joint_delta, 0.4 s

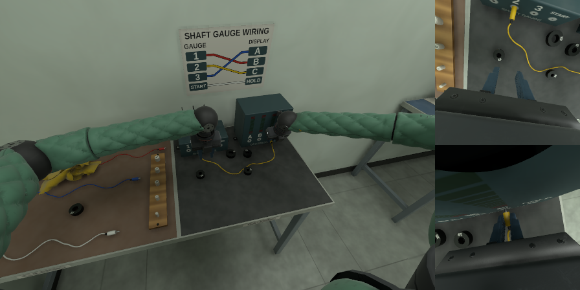R joints 71 65 -96 100 -123 50 -131, 804 -464 53, 42 0 -91, -1 -100 0, 12. L joints 71 21 -87 107 64 -91 85, 680 -96 153, 14 0 -99, 0 -100 0, 35. Torso joints 831. Base. Camera 145 -24 743, 69 -16 -70, -22 -98 0

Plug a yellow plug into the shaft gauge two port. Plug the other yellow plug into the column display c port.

R511492489488507494496488 L500500500498500500499500 B500500500
